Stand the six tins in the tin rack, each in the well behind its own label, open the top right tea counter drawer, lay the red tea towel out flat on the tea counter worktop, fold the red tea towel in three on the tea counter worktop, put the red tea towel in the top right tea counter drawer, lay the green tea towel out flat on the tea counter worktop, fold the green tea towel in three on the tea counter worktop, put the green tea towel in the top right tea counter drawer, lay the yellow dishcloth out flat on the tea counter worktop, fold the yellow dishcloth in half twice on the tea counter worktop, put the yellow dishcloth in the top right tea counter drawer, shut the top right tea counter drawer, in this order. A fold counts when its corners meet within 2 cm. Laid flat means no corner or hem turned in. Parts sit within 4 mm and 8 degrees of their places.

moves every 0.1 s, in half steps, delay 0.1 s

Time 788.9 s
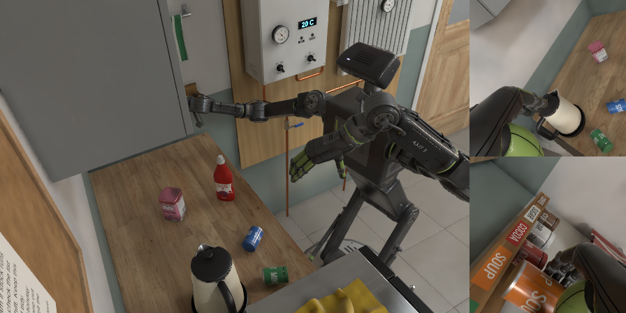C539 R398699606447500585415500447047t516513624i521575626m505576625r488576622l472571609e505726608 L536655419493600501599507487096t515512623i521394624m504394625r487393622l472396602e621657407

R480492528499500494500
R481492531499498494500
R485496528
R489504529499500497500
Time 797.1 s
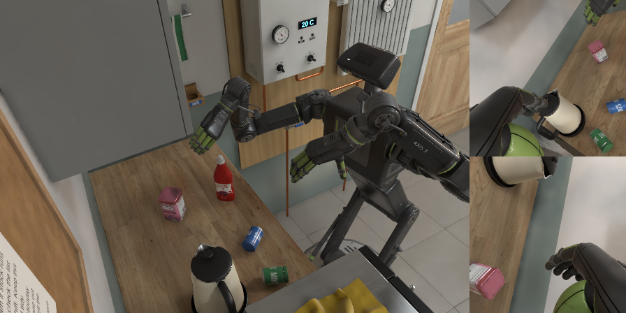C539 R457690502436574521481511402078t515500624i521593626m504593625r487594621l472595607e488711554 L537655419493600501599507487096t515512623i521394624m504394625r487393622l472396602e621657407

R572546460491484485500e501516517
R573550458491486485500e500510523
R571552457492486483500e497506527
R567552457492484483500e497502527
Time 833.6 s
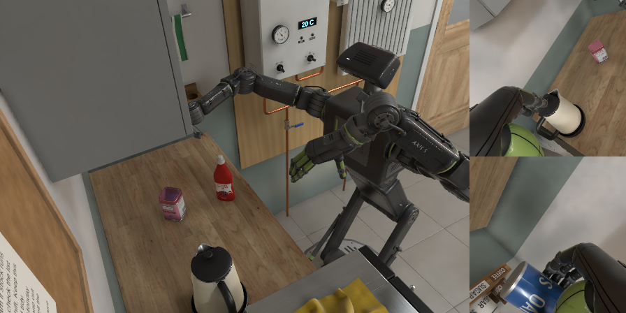C539 R395693553438513577426524437047t516513624i522575626m504575625r488575622l472570609e492675588 L536655419493600501599507487096t515512623i521394624m504394625r487393622l472396602e621657407

hold
hold
hold
hold
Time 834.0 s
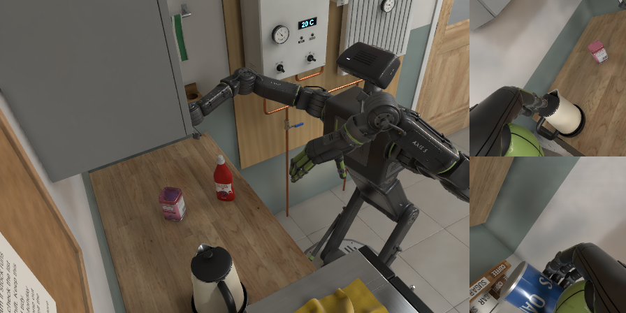C539 R395693553438512577426524437047t516513624i522575626m504575625r488575622l472570609e492675588 L537655419493600501599507487096t515512623i521394624m504394625r487393622l472396602e621657407

R506496499
hold
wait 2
R504496498
Rt499533492r500495499e495518497
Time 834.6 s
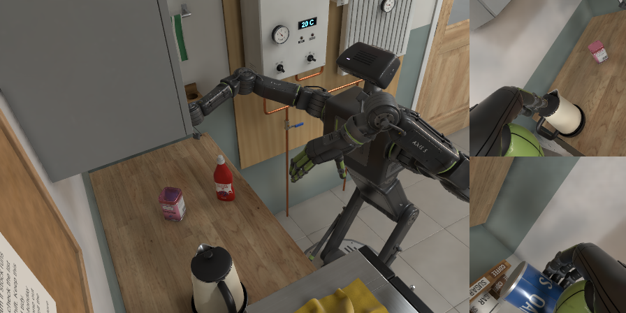C539 R395693552438512577426524437047t516513624i522575626m504575625r488575622l472570609e492675588 L537655419493600501599507487096t515512623i521394624m504394625r487393622l472396602e621657407

Re491536499
Re489542498
Re490542496
Re492540495
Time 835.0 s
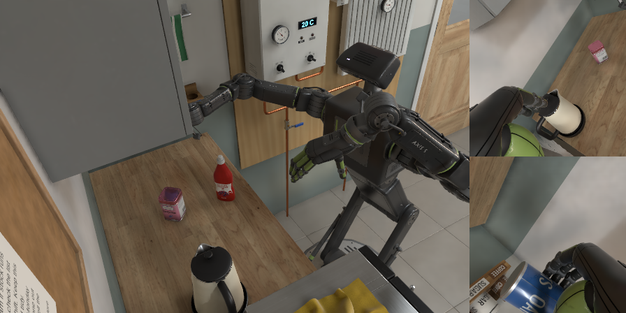C539 R395693552438513577426524437047t515513624i522574626m504575625r488575622l472570609e490683588 L537655419493600501599507487096t515512623i521394624m504394625r487393622l472396602e621657407

R503498502e493538493
Re492540490
Re493544489
Re492542486
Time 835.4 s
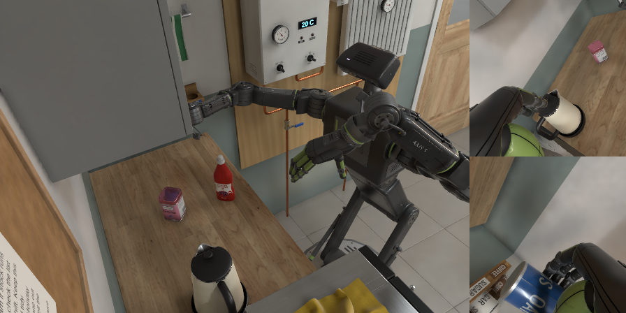C539 R395693552438513577426524437047t515513624i522574626m504575625r488575622l472570609e489692588 L537655419493600501599507487096t515512623i521394624m504394625r487393622l472396602e621657407

Re495542485 Le497500501
Re496540481
R504498500e497544479
Re496538476
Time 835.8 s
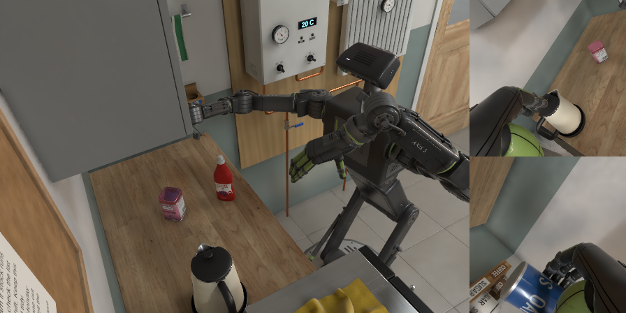C539 R395693552438512577426524437047t515513624i522574626m504575625r488575622l472570609e488698586 L537655419493600501599507487096t515512623i521394624m504394625r487393622l472396602e621657407

R503496502e499538478
Re499542471
Re501544468
Re502542463
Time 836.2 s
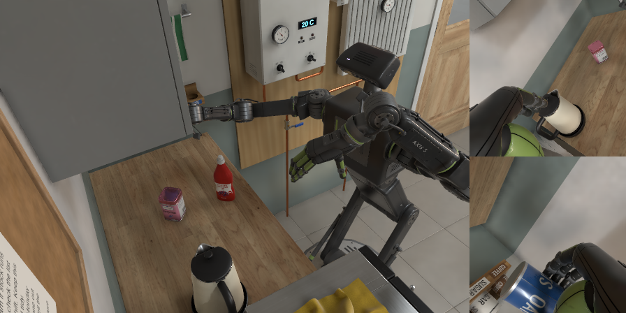C539 R395693552438512577426524437047t515513624i522574626m504575625r488575622l472570609e488710580 L537655419493600501599507487096t515512623i521394624m504394625r487393622l472396602e621657407

Re503538462
R503498499e503536457
R503498499500502500500e505534454
R504498500e507534450
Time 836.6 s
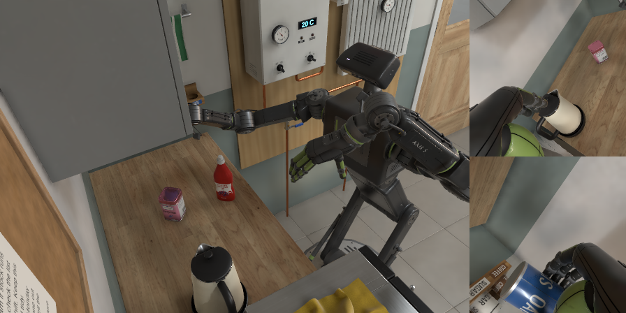C539 R395693552438513577426524437047t515513624i522574626m504575625r488575622l472570609e489718572 L537655419493600501599507487096t515512623i521394624m504394625r487393622l472396602e621657407

Re508530449
Re510526450
hold
R503498499
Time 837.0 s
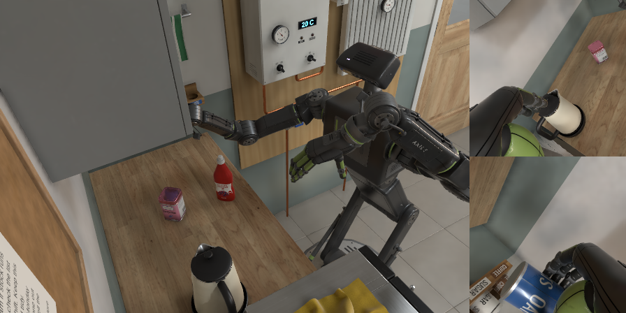C539 R396693552438513578426524437047t515513624i522574626m504575625r488575622l472570609e491723563 L537655419493600501599507487096t515512623i521394624m504394625r487393622l472396602e621656407

hold
Rt501533492m500489496
R503496502
R511498512
R532500543499506506500
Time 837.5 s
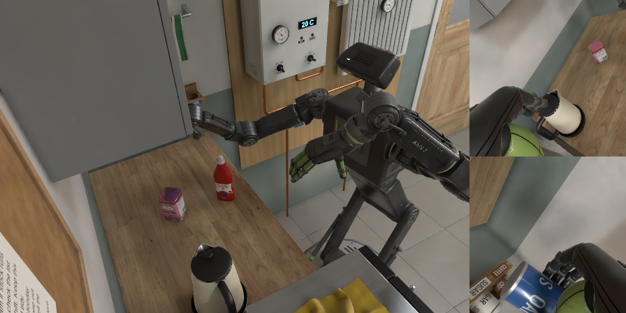C539 R396693553438512578426524437047t516512624i522574626m504574625r488574622l472570609e491724564 L537655419493600501599507487096t515512623i521394624m504394625r487393622l472396602e621656407

R550500574499510513500
R559502591499512513500e526550564
R558502593499514513500
R555504589499514513500
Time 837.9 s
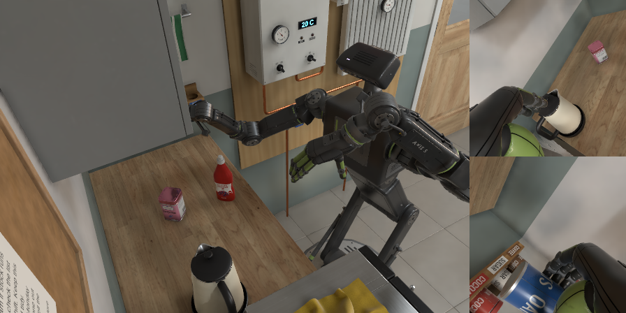C539 R407693570443508582419516443047t516512624i522574626m504574625r487574622l472570609e496733577 L537655420493600501599507487096t515512623i521394624m504394625r487393622l472396602e621657407

R554504588499514513500
R554504590499514513500
R553504592500514514500
R552504591500514514500
